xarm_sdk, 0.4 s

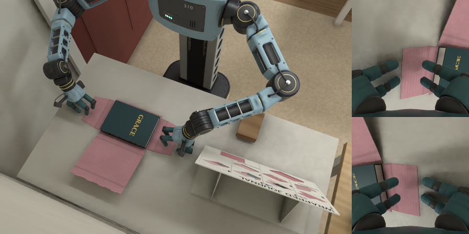R 558 -215 13, 20 45 -87, -2 -88 -47, 39, tips 19 -27 112, 19 27 112, -19 28 112, -19 -27 112. L 532 162 14, 26 -42 -87, 13 -88 46, 39, tips 19 27 112, 19 -28 112, -19 -27 112, -19 27 112. Base. Camera 852 379 1155, -35 -20 -92, -45 89 -3
right.set_servo_cartesian([557.7, -215.0, 13.2, -151.8, -9.8, -6.2])
right.set_gripper_position(294)
right.move_thumb(18.6, -27.4, 111.7)
right.move_index(18.6, 27.4, 111.8)
right.move_middle(-18.6, 27.7, 111.9)
right.move_ring(-18.6, -27.2, 111.7)
left.set_servo_cartesian([531.5, 161.7, 14.2, 152.2, -10.0, 13.9])
left.set_gripper_position(294)
left.move_thumb(18.6, 27.3, 111.9)
left.move_index(18.6, -27.5, 111.8)
left.move_middle(-18.6, -26.9, 111.8)
left.move_ring(-18.6, 27.0, 111.6)
base.move(0.0, 0.0, 0.0)

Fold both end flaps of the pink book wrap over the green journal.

right.set_servo_cartesian([556.5, -202.1, 13.0, -151.8, -9.9, -6.3])
right.move_thumb(18.6, -27.5, 111.7)
right.move_index(18.6, 28.0, 112.4)
right.move_middle(-18.6, 27.2, 111.4)
right.move_ring(-18.6, -27.4, 111.8)
left.set_servo_cartesian([532.2, 148.9, 13.9, 152.2, -10.1, 13.9])
left.set_gripper_position(291)
left.move_thumb(18.6, 27.2, 111.6)
left.move_index(18.6, -27.2, 111.9)
left.move_middle(-18.6, -27.2, 111.9)
left.move_ring(-18.6, 27.3, 111.7)
